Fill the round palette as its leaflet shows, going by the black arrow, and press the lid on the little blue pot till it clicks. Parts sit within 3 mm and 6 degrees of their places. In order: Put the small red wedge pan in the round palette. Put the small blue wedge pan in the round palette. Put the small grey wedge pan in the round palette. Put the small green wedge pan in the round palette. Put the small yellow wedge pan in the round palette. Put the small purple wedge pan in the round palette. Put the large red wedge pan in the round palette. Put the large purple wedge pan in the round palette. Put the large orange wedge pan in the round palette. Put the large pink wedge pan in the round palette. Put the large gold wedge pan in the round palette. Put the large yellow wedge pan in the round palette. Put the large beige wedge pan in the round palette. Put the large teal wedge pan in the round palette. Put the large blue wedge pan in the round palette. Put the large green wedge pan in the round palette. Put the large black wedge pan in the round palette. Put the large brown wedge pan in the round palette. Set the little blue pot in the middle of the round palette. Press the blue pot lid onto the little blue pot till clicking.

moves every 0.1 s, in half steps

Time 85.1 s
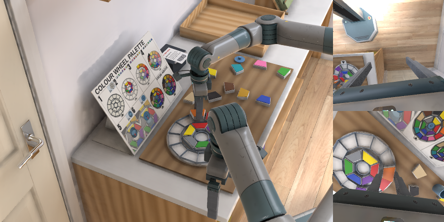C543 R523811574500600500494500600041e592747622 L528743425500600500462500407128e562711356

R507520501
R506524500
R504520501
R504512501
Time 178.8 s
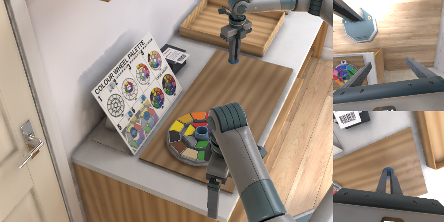C543 R563799642500600500584500554013e646738656 L528743425500600500462500407128e561711356

R435490323
R435496325
R435498325e379512448
R432498323
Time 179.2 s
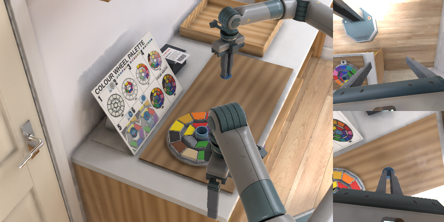C543 R553798618500600500584499554013e628740650 L528743425500600500462500407128e561711356

R428498322
R426498320
R425500322
R428498322
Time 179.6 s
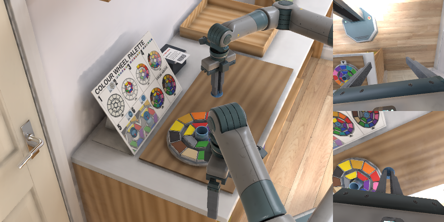C543 R540798587501600500584499554013e607742637 L528743425500600500462500407128e561711356

R431496324
R436496331
R442500342
R453510369
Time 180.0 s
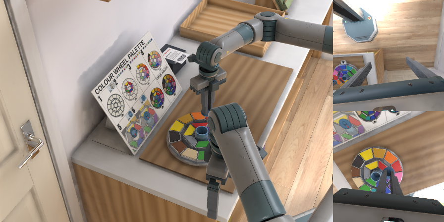C543 R529798560501600500584499554013e588742619 L528743425500600500462500407128e561711356

R466520406
R481524445
R492522475
R499514492
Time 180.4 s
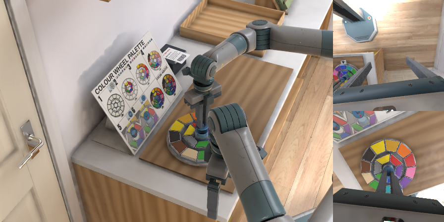C543 R524801548501600500584499554013e582744610 L528743425500600500462500407128e561711356

R501506498
hold
hold
hold
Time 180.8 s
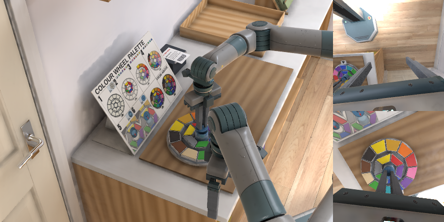C543 R524802548500600500584500554013e582745609 L528743425500600500462500407128e561711356

hold
hold
hold
R503498503
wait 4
R504504501
R506508502
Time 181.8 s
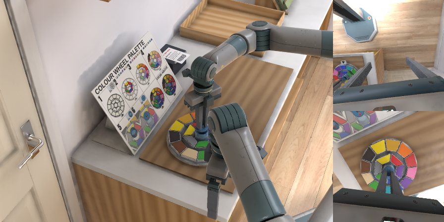C543 R524803548500600500584500554013e582745610 L528743425500600500462500407128e561711356

R506512502
R504514501
R504514501
R503514500
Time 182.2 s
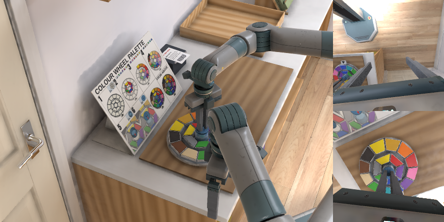C543 R525805548500600500584500554013e582746610 L528743425500600500462500407128e561711356

R504514501
R504514501
R503514503
R503516503
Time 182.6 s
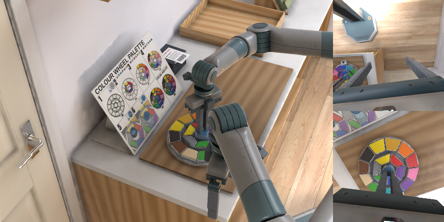C543 R525806548500600500584500554013e583747610 L528743425500600500462500407128e561711356

R503518503
hold
R502500501500500500500
hold
hold
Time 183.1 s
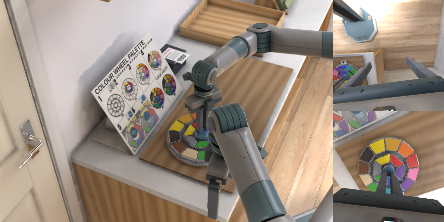C543 R525806548500600500584500554013e583747610 L528743425500600500462500407128e561711356

hold
hold
hold
R506494502
R505492504
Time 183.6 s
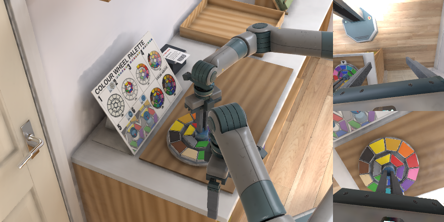C543 R525806548500600500584500554013e583747610 L528743425500600500462500407128e561711356

R505490504
hold
hold
hold
hold
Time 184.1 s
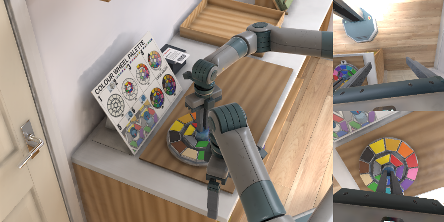C543 R525805548500600499584501554013e583747610 L528743425500600500462500407128e561711356

R502502501
R502506501
hold
R503504500500500500518
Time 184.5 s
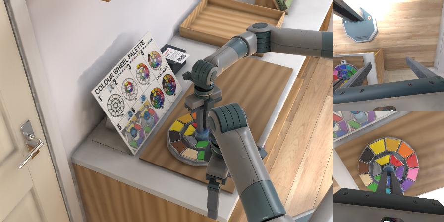C543 R525806548500600500584500554013e583747610 L528743425500600500462500407128e561711356

hold
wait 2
R502494501
R502480501
R503460500500500500540
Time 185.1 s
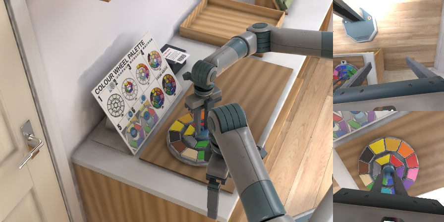C543 R525806548500600500584500554031e583747610 L528743425500600500462500407128e561711356

R506436500500500500540
R513416500500500500538e492438506
R530402502e497422516
R551394504e507400529
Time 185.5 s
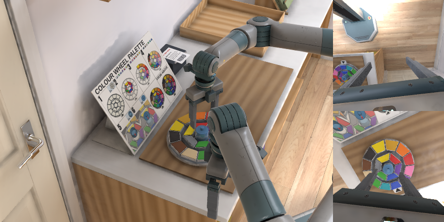C543 R526795548500600500584500554080e582739611 L528743425500600500462500407128e561711356

R581392503e521394544
R601392504
R608398505e534404544
R601410504e535412540
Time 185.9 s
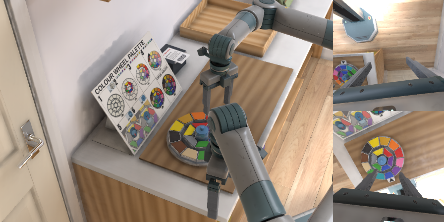C543 R539778548499600500584501554080e586724619 L528743425500600500462500407128e561711356

R580432504e528430529
R557454504
hold
hold
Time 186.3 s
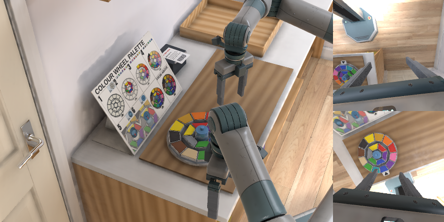C543 R549770549499600500584501554080e590715622 L528743425500600500462500407128e561711356

R507494501
hold
hold
hold
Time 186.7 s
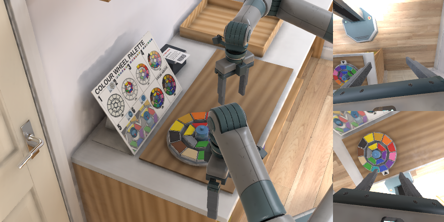C543 R550769549500600500584500554080e590714623 L528743425500600500462500407128e561711356

hold
hold
hold
hold
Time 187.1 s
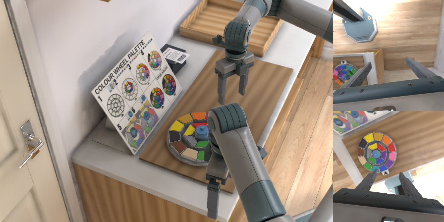C543 R550769549500600500584500554080e590714623 L528743425500600500462500407128e561711356

hold
hold
hold
hold
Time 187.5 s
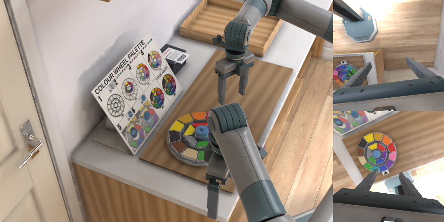C543 R550769549500600500584500554080e590714623 L528743425500600500462500407128e561711356

done
